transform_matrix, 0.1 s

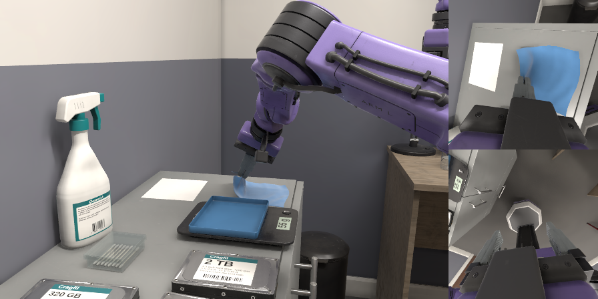R 357 -40 257, 0 0 -100, 0 -100 0, 94. L 706 162 65, 56 0 -83, -60 -69 -41, 2. Camera -69 699 337, 83 -51 -23, -53 -85 0
right matrix: 1.000 0.001 -0.002 0.357 0.001 -1.000 0.000 -0.040 -0.002 0.000 -1.000 0.257; gripper: 0.094
left matrix: 0.567 -0.600 0.564 0.706 -0.727 -0.686 0.001 0.162 0.386 -0.411 -0.826 0.065; gripper: 0.002

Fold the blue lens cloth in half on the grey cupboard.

right matrix: 1.000 0.001 -0.001 0.356 0.001 -1.000 0.000 -0.040 -0.001 0.000 -1.000 0.258
left matrix: 0.512 -0.540 0.668 0.690 -0.789 -0.603 0.118 0.143 0.339 -0.587 -0.735 0.069; gripper: 0.003
